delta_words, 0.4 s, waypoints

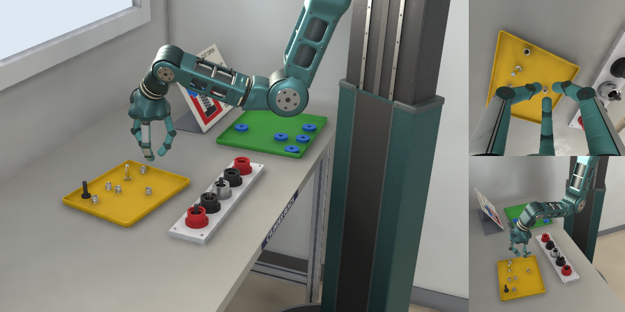R -191 661 1348, 1 100 0, 80 -1 -61, 22, tips 0 -19 152, 17 10 153, -17 10 152. Base. Camera 1576, 0 45 90, 100 -1 0

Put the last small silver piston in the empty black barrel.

R left 69 down 21 away 25 cw 1 tipleft 1 open 1t500500500i500500500m500500500 B500500500
